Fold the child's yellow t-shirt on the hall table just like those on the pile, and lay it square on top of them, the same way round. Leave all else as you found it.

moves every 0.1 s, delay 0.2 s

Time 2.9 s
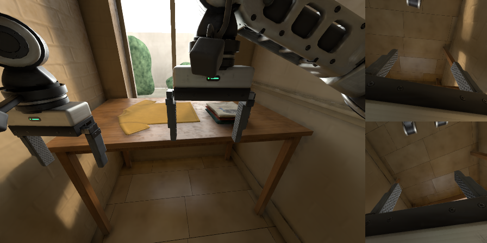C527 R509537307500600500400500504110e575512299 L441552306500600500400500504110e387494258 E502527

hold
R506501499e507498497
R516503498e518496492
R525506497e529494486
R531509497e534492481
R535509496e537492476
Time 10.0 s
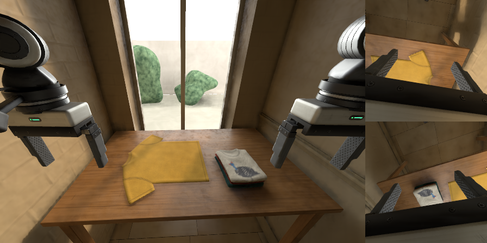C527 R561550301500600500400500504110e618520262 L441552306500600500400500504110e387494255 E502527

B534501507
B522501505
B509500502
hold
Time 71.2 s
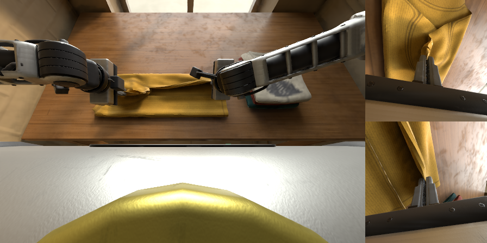C569 R528603333500578563500437578003e594532304 L447599317500592539500461592004e378531280 E500569

hold
hold
R500500500501500500500 L500500500
hold
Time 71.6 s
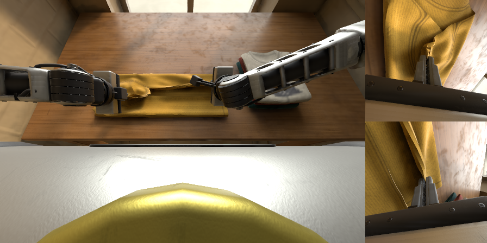C569 R528605332500574568500432574003e593535304 L447603316500588548500452588004e378535279 E500569

hold
hold
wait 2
R501500500493500500515 L500499499497500500514
R501499500486500499516 L499498498494500500515
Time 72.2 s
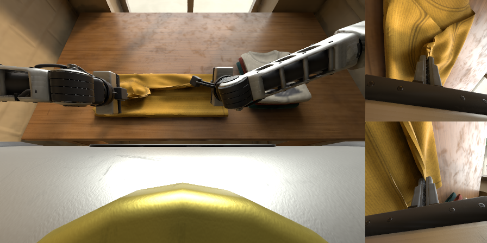C569 R528605332500573568500432573003e593536304 L447603316500588548500452588004e378535279 E500569

R500498500483500499500 L500499498491500500500
R500499499483500500507 L500500498488500500507
R500500499482500501500e502485500 L500502498485500500500
R500501499481500500500 L500503498482500500500
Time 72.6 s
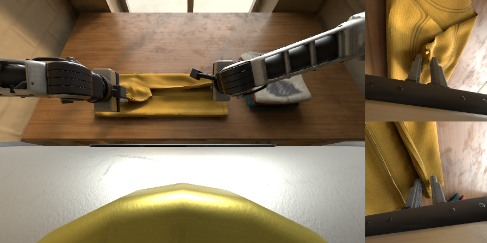C569 R528605332501583556500444583019e594531304 L447603315500591541500459591019e378533280 E500569

R500501498481500500500 L500503496481500500500
R500502497481500500500 L500502494481500500500e506492511
R500502495481500500500 L500502491481500500500
R500502493481500500500 L500502489481500500500
